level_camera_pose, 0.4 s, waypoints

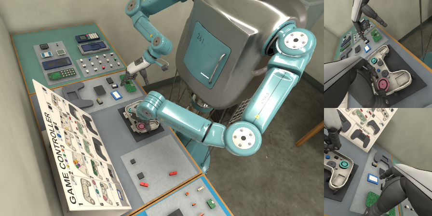R -22 687 718, 0 100 -1, -97 0 -23, 72, tips 15 -12 123, 15 105 124, 6 44 74. L 25 715 511, 15 98 -10, 60 -17 -78, 23, tips 17 -20 107, 17 -73 108, 6 -43 74. Base. Camera 756, 12 76 64, 99 -15 0
R494672429500600499403500477072t500500500i500500500m500500500 L506679378515598490560483422023t500500500i500500500m500500500 B500500500

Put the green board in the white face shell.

R494672429500600500403500476072 L506670378515598490560483422023
